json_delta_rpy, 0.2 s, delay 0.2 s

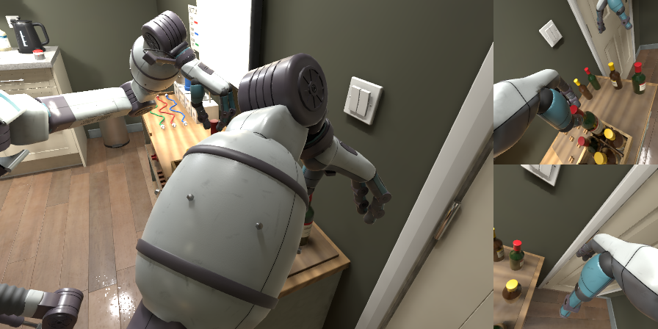R 852 -172 1069, 0 0 -100, 100 0 0, 119, tips 21 -13 152, 30 130 154, 6 130 155. L 676 200 1079, 5 -2 -100, -94 34 -5, 14, tips 22 -38 153, 30 -75 154, 5 -71 154. Base. Camera 637 -504 1397, 16 83 -54, 99 -17 4

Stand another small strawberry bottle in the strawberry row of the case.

{"left": {"position": {"x": 1.0, "y": -0.2, "z": -9.3}, "rotation": {"roll": 0.2, "pitch": 0.5, "yaw": 0.0}, "grip": 0.00}}
